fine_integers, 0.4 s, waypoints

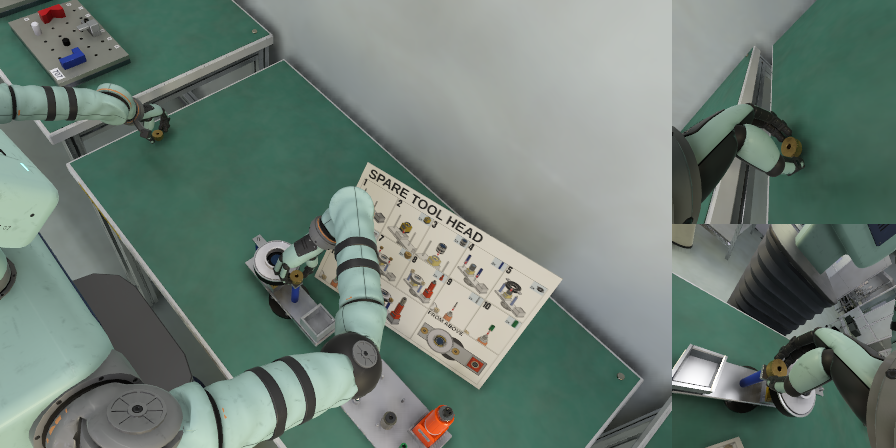R 425 -61 137, 0 0 -100, -91 40 0, 19, tips 13 23 105, 20 56 105, 6 55 105. L 442 521 20, 0 0 -100, -91 -41 0, 34, tips 13 -16 105, 20 -63 105, 5 -62 105. Base. Camera 88 -429 1080, 42 36 -83, 75 -65 10
42492,-6086,13682,-17134,26304,30,1947,1297,2345,10452,2046,5627,10468,553,5476,10526,44158,52063,1975,26362,-17081,16,3358,1285,-1624,10454,1991,-6255,10530,539,-6230,10489,0,0,0

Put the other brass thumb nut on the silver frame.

42527,-6081,13516,-17052,26367,12,509,1359,3351,10225,1903,5142,10430,528,5008,10346,44175,52066,1969,26396,-17111,1,2390,1285,-2125,10454,1991,-5755,10530,539,-5831,10489,21,-11,-3
